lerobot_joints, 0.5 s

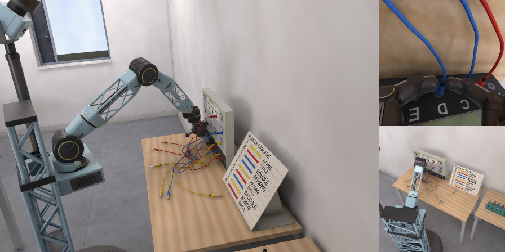R joints 6 51 19 91 -30 13 -46, 914 133 35, 45 15 -88, 16 95 25, 10, tips 0 -18 157, 30 121 160, 0 16 160, -30 123 159. Torso joints 471. Base. Camera -81 -1439 888, 45 81 -37, 86 -51 -7
{"j1.pos": 5.5, "j2.pos": 50.7, "j3.pos": 18.5, "j4.pos": 91.1, "j5.pos": -30.5, "j6.pos": 13.3, "j7.pos": -46.1, "grip.pos": 7, "thumb_x.pos": 0.0, "thumb_y.pos": -17.7, "thumb_z.pos": 157.4, "index_x.pos": 30.3, "index_y.pos": 120.7, "index_z.pos": 160.3, "middle_x.pos": 0.0, "middle_y.pos": 15.8, "middle_z.pos": 160.0, "ring_x.pos": -30.3, "ring_y.pos": 122.6, "ring_z.pos": 158.9, "t1.pos": 470.9, "forward.pos": 0.0, "left.pos": 0.0, "turn_left.pos": 0.0}

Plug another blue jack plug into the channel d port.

{"j1.pos": 5.5, "j2.pos": 50.7, "j3.pos": 18.7, "j4.pos": 91.0, "j5.pos": -30.4, "j6.pos": 13.5, "j7.pos": -46.2, "grip.pos": 10, "thumb_x.pos": 0.0, "thumb_y.pos": -21.2, "thumb_z.pos": 158.6, "index_x.pos": 30.3, "index_y.pos": 124.0, "index_z.pos": 157.2, "middle_x.pos": 0.0, "middle_y.pos": 18.0, "middle_z.pos": 160.2, "ring_x.pos": -30.3, "ring_y.pos": 123.3, "ring_z.pos": 157.9, "t1.pos": 470.9, "forward.pos": -0.2, "left.pos": 0.0, "turn_left.pos": 0.0}
